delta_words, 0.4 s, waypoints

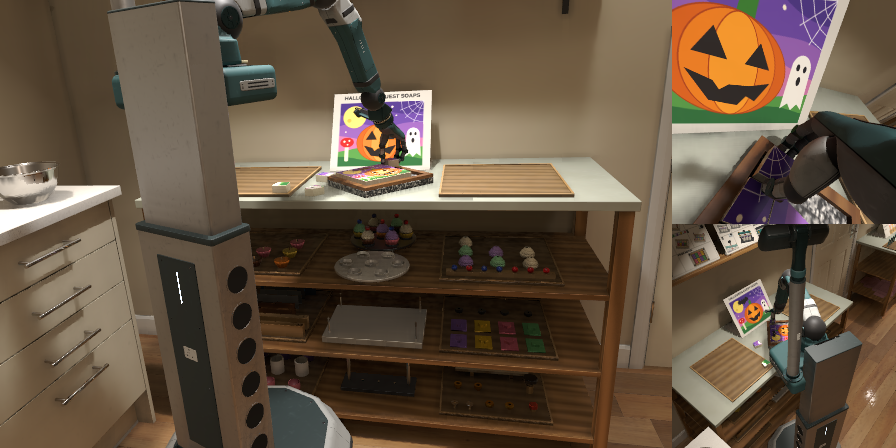R 162 342 1731, -16 99 7, 84 10 53, 37, tips 16 20 125, 22 72 126, 4 72 125. Base. Camera 402, -2 31 95, 100 6 0

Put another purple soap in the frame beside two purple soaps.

R left 5 down 2 tipnear 1 tipleft 1 close 15t500509499i500495499m500497500 B500500500
